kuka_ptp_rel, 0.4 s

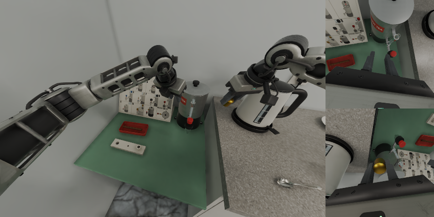R joints 89 56 -76 106 -97 83 -147, 501 -224 326, 35 15 -93, -29 96 5, 32. L joints 77 18 -67 94 -120 86 37, 528 -13 310, 42 -27 -86, -53 -85 0, 29. Torso joints 459. Base. Head 5 40. Camera 125 7 582, 76 7 -64, 9 -100 0

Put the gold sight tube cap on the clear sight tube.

R: PTP_REL {A1 4.70, A2 -25.85, A3 -3.36, A4 -30.07, A5 4.18, A6 12.03, A7 -8.07}
R: GRIP(0.0)
L: PTP_REL {A1 -3.14, A2 14.56, A3 4.07, A4 14.86, A5 3.90, A6 -0.10, A7 -1.92}
